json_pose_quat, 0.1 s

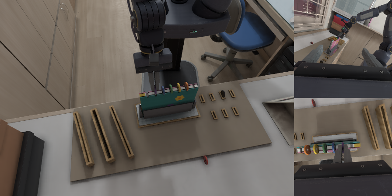R 547 -120 199, 32 6 -94, 20 -98 0, 4. L 294 341 339, 48 -88 -7, -83 -47 31, 110. Camera 887 -114 684, -52 -5 -85, -3 100 -4
{"right": {"position": [0.547, -0.120, 0.199], "rotation": [0.015, -0.981, -0.099, -0.166], "gripper": 0.004}, "left": {"position": [0.294, 0.341, 0.339], "rotation": [0.436, 0.679, -0.271, 0.524], "gripper": 0.110}}

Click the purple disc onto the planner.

{"right": {"position": [0.546, -0.119, 0.191], "gripper": 0.000}, "left": {"rotation": [0.436, 0.679, -0.272, 0.525]}}
